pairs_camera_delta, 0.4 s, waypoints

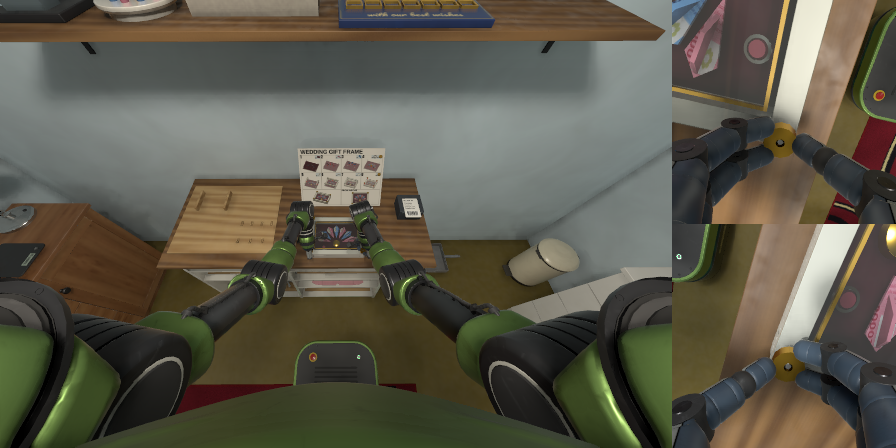R 123 120 1009, -1 50 87, -43 -78 44, 13, tips 0 -15 144, 12 16 146, -12 15 145. L -117 120 1010, 0 49 87, 13 86 -49, 12, tips 0 15 143, 12 -15 145, -12 -14 145. Base. Head 0 57. Camera 1786, 0 -53 -85

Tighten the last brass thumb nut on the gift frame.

R: position x=-2 y=-2 z=-1 rotation rx=+0.2 ry=+25.8 rz=+42.1 grip=-12 thumb thumb_x=+0 thumb_y=+20 thumb_z=-10 index index_x=+0 index_y=-17 index_z=-7 middle middle_x=+0 middle_y=-16 middle_z=-6 | L: position x=-2 y=+0 z=+0 rotation rx=-0.2 ry=+23.9 rz=+39.2 grip=-12 thumb thumb_x=+0 thumb_y=-19 thumb_z=-9 index index_x=+0 index_y=+18 index_z=-8 middle middle_x=+0 middle_y=+14 middle_z=-5 | base forward=+0 left=+0 turn_left=+0.0
